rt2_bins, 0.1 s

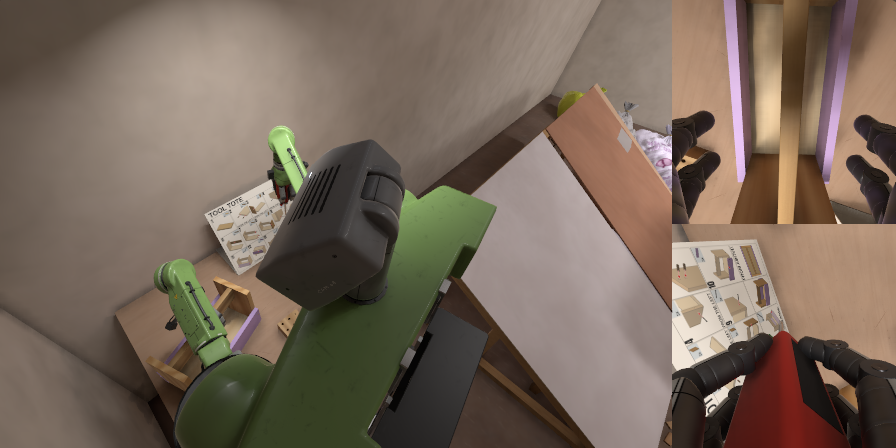R 571 -411 369, 12 -5 -99, -87 48 -13, 17, tips 23 -15 144, 18 18 146, -18 15 145, -18 -17 145. L 513 62 216, 1 0 -100, 98 19 1, 108, tips 18 62 147, 18 -62 147, -18 -61 147, -18 61 147. Base. Camera -54 210 1158, 36 -57 -74, -82 -56 3

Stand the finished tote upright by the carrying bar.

0 128 128 128 128 128 128 250 128 128 128 128 128 128 128 128 128 128 128 128 115 121 136 128 128 140 37 128 128 128 128 128 128 128 128 128 128 128 128 128 128 128
